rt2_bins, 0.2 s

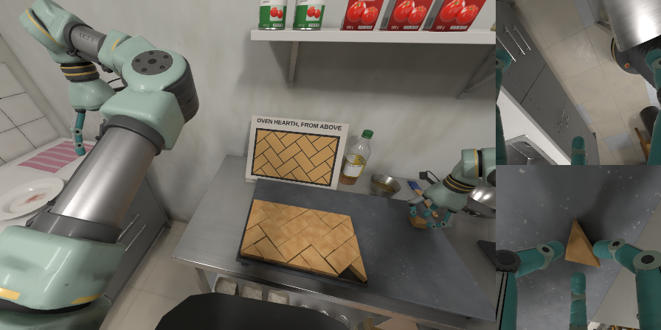R 560 -538 100, -1 0 -100, -33 -94 0, 37, tips 0 -27 146, 23 13 146, -23 13 146. L 485 433 380, 0 0 -100, 0 -100 0, 142, tips 0 82 147, 71 -41 147, -71 -41 147. Base. Camera 113 11 627, 77 11 -63, 14 -99 0

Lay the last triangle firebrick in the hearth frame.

0 128 128 124 128 128 128 188 128 128 128 128 128 128 128 128 128 128 128 128 128 128 128 0 128 128 128 128 128 128 128 128 128 128 128 128
